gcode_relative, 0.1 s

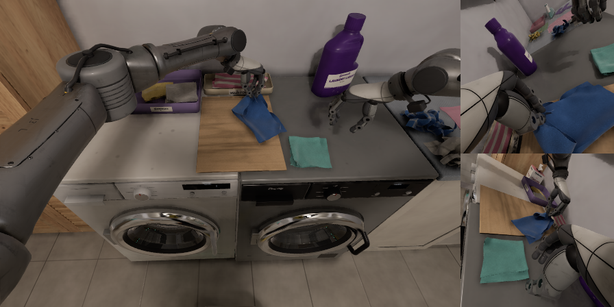R 619 -329 117, 3 4 -100, 62 78 5, 39, tips 14 23 134, 25 79 135, 7 79 135, -11 79 131. L 807 -80 94, 5 -9 -99, -40 91 -10, 0, tips 18 -45 133, 24 -59 136, 6 -60 135, -11 -54 131. Base. Head 0 49. Camera 135 -2 547, 66 0 -76, 0 -100 0

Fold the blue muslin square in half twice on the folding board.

T1 G91 G1 X0.0 Y0.0 Z0.0 A0.0 B0.0 C0.0 S39.6
T2 G91 G1 X-3.2 Y-1.5 Z5.9 A0.2 B0.0 C0.8 S0.0
